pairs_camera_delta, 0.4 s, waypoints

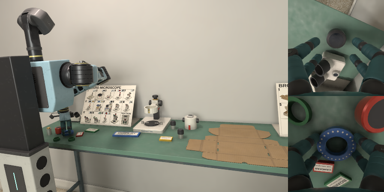R -499 231 1319, 7 98 20, -27 -17 95, 58, tips 19 -36 131, 19 38 131, -19 39 131, -19 -37 131. L -648 119 1622, 7 98 20, -1 -20 98, 57, tips 19 37 131, 19 -37 131, -19 -37 131, -19 37 131. Base. Camera 1262, -7 -98 -20

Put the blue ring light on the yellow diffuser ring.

R: position x=-2 y=-33 z=-7 rotation rx=-0.1 ry=+0.0 rz=-0.1 grip=-15 thumb thumb_x=+0 thumb_y=+11 thumb_z=-1 index index_x=+0 index_y=-17 index_z=-2 middle middle_x=+0 middle_y=-18 middle_z=-2 ring ring_x=+0 ring_y=+16 ring_z=-3 | L: position x=+0 y=+0 z=+0 grip=+1 thumb thumb_x=+0 thumb_y=+0 thumb_z=+0 index index_x=+0 index_y=+0 index_z=+0 middle middle_x=+0 middle_y=+0 middle_z=+0 ring ring_x=+0 ring_y=+0 ring_z=+0 | base forward=+0 left=+0 turn_left=+0.0
